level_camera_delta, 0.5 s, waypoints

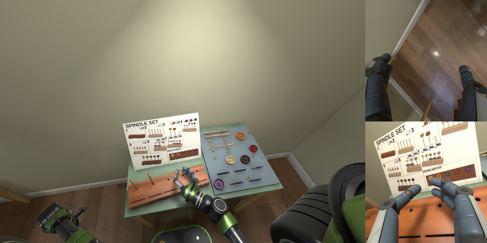R -7 727 297, -40 22 89, 90 27 33, 18, tips 0 -18 145, 12 17 147, -12 17 146. L -595 976 125, -33 91 25, 67 42 -61, 126, tips 0 75 145, 12 -74 147, -12 -74 147. Base. Head -9 49. Camera 1657, 0 75 66, 100 0 0

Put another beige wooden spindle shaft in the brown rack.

R643477588452545519499t500501500i500500500m500500500 L500500500 B500500500
